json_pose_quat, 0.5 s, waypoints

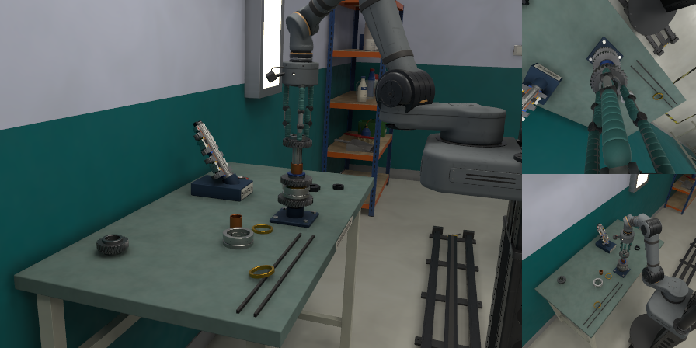R 510 -130 258, 0 0 -100, -100 9 0, 46. Base. Camera 116 1285 516, 32 -91 -25, -94 -34 2
{"arm": {"position": [0.510, -0.130, 0.258], "rotation": [0.001, -0.673, 0.740, -0.001], "gripper": 0.046}, "base": [0.000, 0.000, 0.000]}

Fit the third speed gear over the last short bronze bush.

{"arm": {"position": [0.509, -0.130, 0.209], "rotation": [0.000, -0.673, 0.739, -0.001], "gripper": 0.037}}
